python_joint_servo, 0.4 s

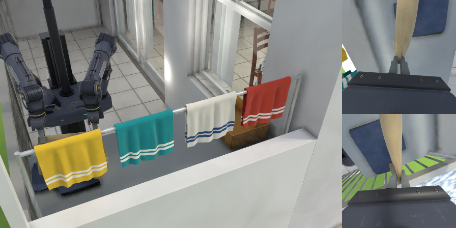R joints -27 26 -23 90 -17 58 118, 522 -203 1090, 18 -6 -98, 95 -25 19, 10. L joints -22 45 4 67 -25 67 -73, 584 26 1091, 19 -6 -98, -95 26 -20, 7. Torso joints 569. Base. Camera 1859 -194 2143, -72 34 -60, 43 90 0
right.servo_j([-0.464, 0.458, -0.393, 1.573, -0.298, 1.015, 2.063])
right.gripper.move(0.010)
left.servo_j([-0.386, 0.780, 0.074, 1.174, -0.429, 1.168, -1.266])
left.gripper.move(0.007)
torso.move(0.569)
base.move(0.000, 0.000, 0.000)

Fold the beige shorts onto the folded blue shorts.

right.servo_j([-0.362, 0.514, -0.364, 1.463, -0.258, 1.009, 1.899])
right.gripper.move(0.006)
left.servo_j([-0.425, 0.839, 0.049, 1.100, -0.437, 1.168, -1.170])
left.gripper.move(0.005)
base.move(0.000, 0.000, -0.001)
